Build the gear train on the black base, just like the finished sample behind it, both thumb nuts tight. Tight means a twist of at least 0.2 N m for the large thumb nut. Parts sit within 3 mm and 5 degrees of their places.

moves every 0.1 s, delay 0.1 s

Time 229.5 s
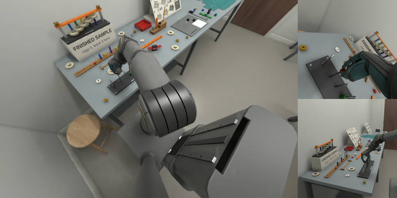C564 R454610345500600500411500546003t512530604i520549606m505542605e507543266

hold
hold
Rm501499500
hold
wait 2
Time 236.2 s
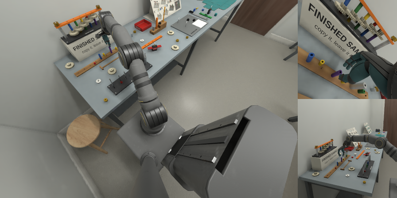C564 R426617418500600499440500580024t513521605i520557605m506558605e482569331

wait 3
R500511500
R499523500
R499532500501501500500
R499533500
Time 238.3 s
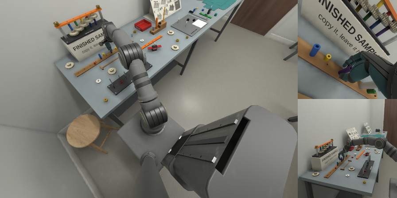C564 R425628418500600500441500581014t513526605i520553606m506554605e482570331

Rt500505500i500494500m500495500
Rt500505500i500494500m500494500
Rt500502499m500498499
Rt500507497i499497498m499497498
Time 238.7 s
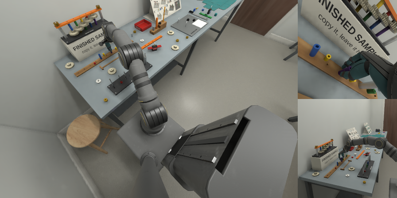C564 R425628418500600500441500581007t513529606i521548606m506550606e481570331

Rt501512496i499496498m499496497
Rt501514495m499494497
R501496500i499495498
R501490500
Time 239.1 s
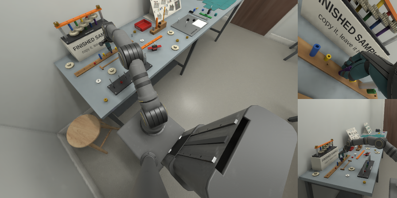C564 R425628418500600500441500581005t513531604i521547606m505550605e482570331

R506480496500498500500t501511496
R515467489500495500500t500510497m500493497
R529462479500492500500t499507498i499498499m500494498
R543464469500489500500
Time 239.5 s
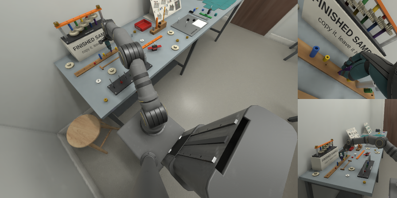C564 R428622416500600500439500579004t514531604i520546605m505550605e485565328

R553471461500488500500t500508497
R558476457500487500500t500510497i499497499m500493497
R560479455500487500500i499496499
R561480455499487499500t500510497
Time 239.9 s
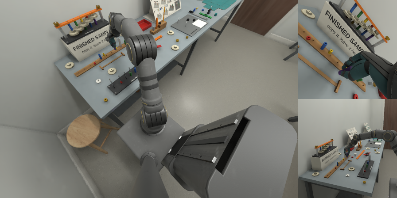C564 R441613407500600501431499572005t513531604i520546605m505550606e495554320

R561480454499487499500
R562480455499487499500
R562480455499487500500
R562480455499487500500
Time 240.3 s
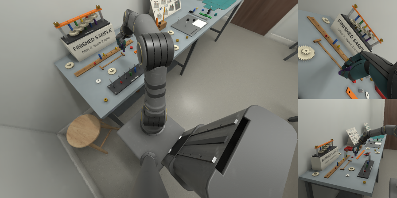C564 R462606391500600501421499561004t513531604i520546605m505550606e505544301

R557486457499487500500
R551497462499488500500
R538507472499490500500
R524512483
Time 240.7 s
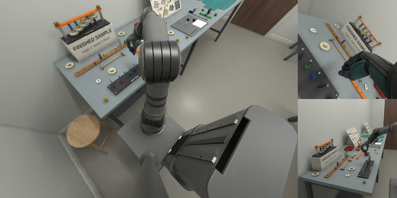C564 R479603379500600501413499550004t513531604i520546605m505550606e505542290

R512511492
Rt499509497i499497499
Rt499507497i500498499m500494497
hold
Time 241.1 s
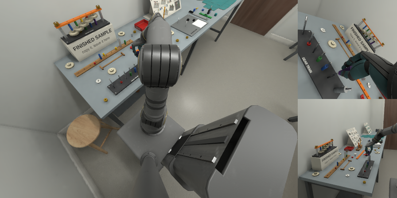C564 R483606375500600501411500546005t513531604i520546605m505550606e505542290

hold
hold
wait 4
R499501500501500501500
R498504500503500501500
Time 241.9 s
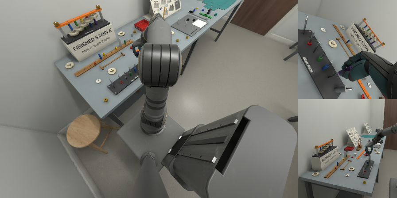C564 R483606375500600500411500546005t513531604i520546605m505550605e505542290

R498506499504500502500
R499506499504500501500
R499506500
R500506500
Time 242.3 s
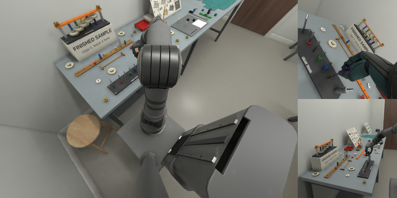C564 R483608375498600504411497546005t513531604i520546605m505550605e505542289

R500506501
R500506501
R500506501
hold
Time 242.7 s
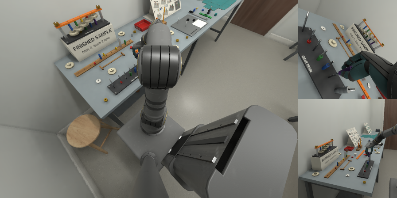C564 R483610375498600505411496546005t513531604i520546605m505550605e505542289

hold
hold
hold
R499517500
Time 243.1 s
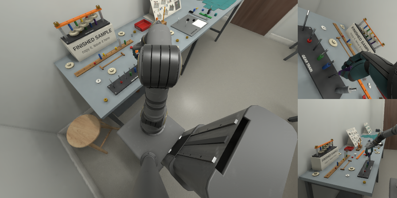C564 R483610375498600505411496546005t513531604i520546605m505550605e505542289

R499533500
R500546500
R500548500
R500538500
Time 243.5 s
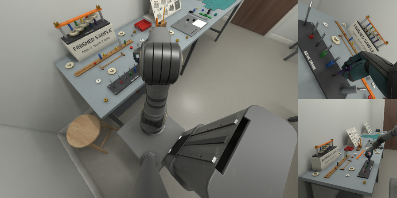C564 R483622375498600505411496546005t513530604i520546605m505550605e506542293

R500525500
hold
hold
hold
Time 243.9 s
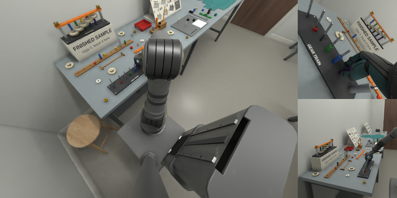C564 R483628375498600505412496546005t513530604i520546605m505550605e507543296

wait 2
R499499501t499504499i499499500m500497499
Rt500499500i500499500m500499500
R499498501i500501500m500501500
R500496500t500499500i500502500m500502500
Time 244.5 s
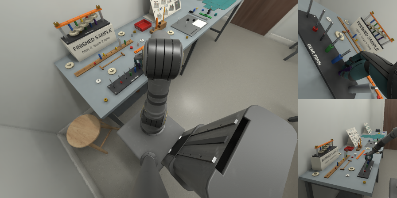C564 R483628375498600505412496546007t513529604i520546605m505551606e507543296

R500485500t500498500i500503500m500503500
R500471501t500497500i500504500m500503500
R500455501t500493500i500509500m500506500
R500444501m500504500
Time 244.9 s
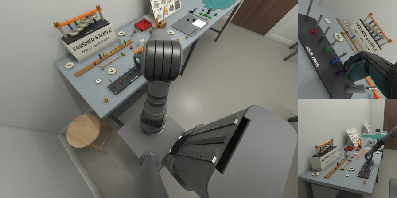C564 R483621375498600505411496546015t513526604i520551605m505555606e506542293

R500445500i500507500
R500453500
R500469500
hold
